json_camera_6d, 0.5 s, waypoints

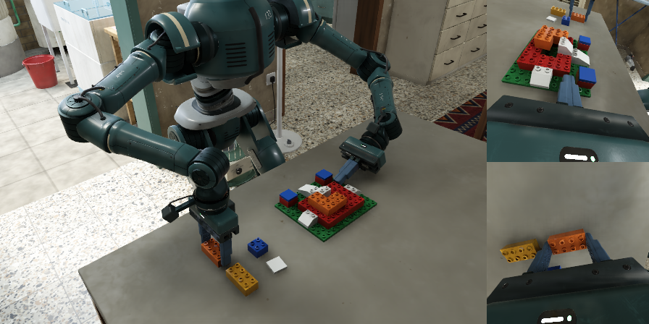R -59 186 816, 2 84 54, -62 -42 66, 62. L 248 46 995, -69 68 -23, -62 -41 67, 0. Base. Camera 626, -4 -83 -56
{"right": {"position": [-0.059, 0.186, 0.816], "rotation": [-0.783, 0.352, -0.512, -0.621, -0.417, 0.664], "gripper": 0.062}, "left": {"position": [0.248, 0.046, 0.995], "rotation": [-0.365, -0.605, -0.708, -0.621, -0.409, 0.669], "gripper": 0.000}, "base": [0.000, 0.000, 0.000]}

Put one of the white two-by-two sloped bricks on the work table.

{"right": {"position": [-0.059, 0.187, 0.817], "rotation": [-0.784, 0.351, -0.513, -0.621, -0.416, 0.664], "gripper": 0.076}, "left": {"position": [0.249, 0.051, 1.001], "rotation": [-0.375, -0.591, -0.714, -0.620, -0.412, 0.667], "gripper": 0.000}, "base": [0.000, 0.000, 0.000]}
